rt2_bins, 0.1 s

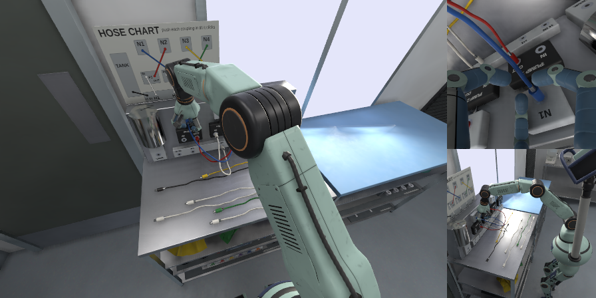R 651 176 252, 25 0 -97, 83 51 22, 29, tips 0 -22 133, 19 11 133, -20 11 133. Base. Head -15 45. Camera 50 189 696, 68 -18 -71, -26 -97 0

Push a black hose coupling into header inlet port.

0 125 129 130 128 129 135 204 128 128 128 128 128 128 128 128 128 128 128 128 128 128
